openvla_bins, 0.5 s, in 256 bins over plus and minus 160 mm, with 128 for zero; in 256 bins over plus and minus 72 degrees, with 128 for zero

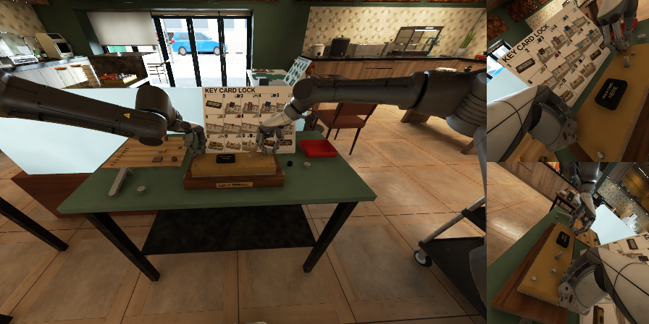R 99 -48 626, 1 79 62, -99 -8 12, 16, tips 16 33 134, 26 65 136, 6 65 135, -11 46 60. L -174 -39 614, 0 79 61, -38 56 -74, 16, tips 16 -35 134, 26 -68 135, 7 -66 136, -12 -46 60. Base. Camera 443, 0 -79 -62

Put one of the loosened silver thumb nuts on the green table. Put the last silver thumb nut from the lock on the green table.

128 128 127 129 73 86 2 127 128 128 128 128 128 128 128 128 128 128 128 128 128 128 128 74 85 4 128 128 128 128 128 128 128 128 128 128 128 128 128 128 128
